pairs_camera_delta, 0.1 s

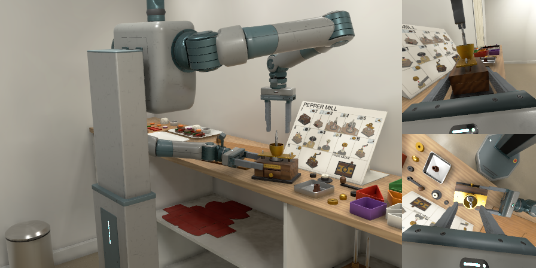R 306 -20 1880, 4 97 23, -88 -8 46, 66. L 262 118 1936, 88 16 -46, -48 21 -85, 100. Base. Camera 607, -3 -97 -22

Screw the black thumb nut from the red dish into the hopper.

R: position x=+40 y=-3 z=-40 rotation rx=-0.2 ry=+0.1 rz=+0.1 grip=-4 | L: position x=+0 y=+0 z=+1 rotation rx=+0.0 ry=-0.6 rz=+0.0 grip=-10 | base forward=+0 left=+0 turn_left=+0.0
